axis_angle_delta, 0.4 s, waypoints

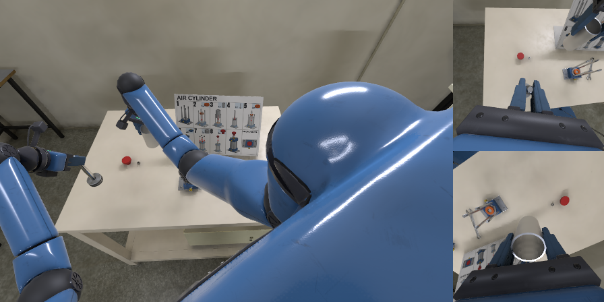R 677 -270 280, 9 -1 -100, 88 46 8, 55. L 707 -26 320, 30 -49 -82, -86 -50 -2, 15. Base. Head -48 52. Camera 80 -57 877, 41 -46 -79, -74 -67 0

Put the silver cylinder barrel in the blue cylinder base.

right position: 0.0 0.1 0.0; gripper: 4.5
left position: 0.0 0.1 0.1; rotation: -0.94 -0.34 -0.06 0.1; gripper: 0.0
base: -5.3 -6.3 1.1
head: 0.1 0.0
